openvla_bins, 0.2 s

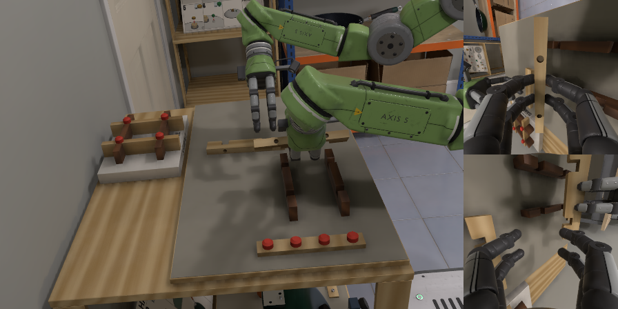R 73 -75 1028, 6 97 -24, -9 -24 -97, 58, tips 18 -37 146, 18 37 147, -18 37 147, -18 -37 146. L 138 -30 925, 7 21 97, 9 97 -22, 9, tips 18 11 146, 18 -14 146, -18 -14 146, -18 12 146. Base. Camera 606, -11 -84 -53

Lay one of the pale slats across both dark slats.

129 129 139 156 128 127 118 128 128 128 128 128 128 128 128 128 128 128 128 131 130 134 100 131 129 0 128 128 128 128 128 128 128 128 128 128 128 128 128 128 128
